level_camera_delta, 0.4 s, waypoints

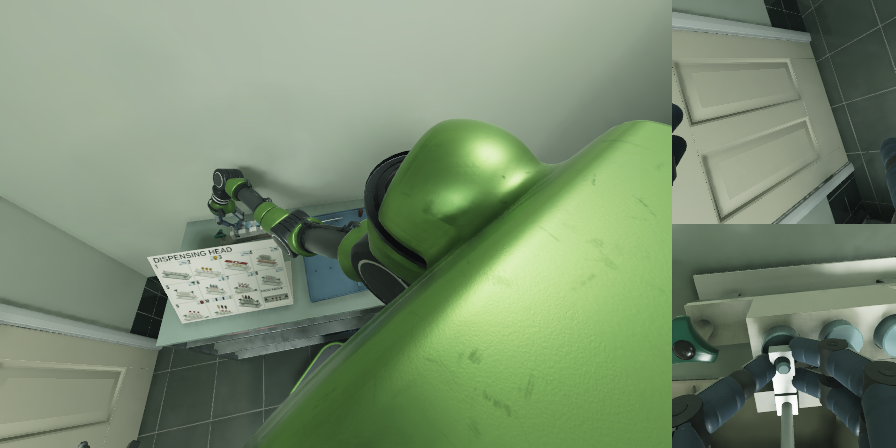R -414 760 527, 7 100 -4, 96 -5 26, 8, tips 0 -13 145, 12 12 145, -12 12 145. L -569 809 -163, -65 71 28, 65 71 -27, 126, tips 0 75 145, 12 -74 147, -12 -74 147. Base. Head -52 55. Camera 919, 0 82 57, 100 0 0

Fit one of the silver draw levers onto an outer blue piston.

R500501500500500500508t500496500i500504500m500504500 L500500500 B500500500 E500500
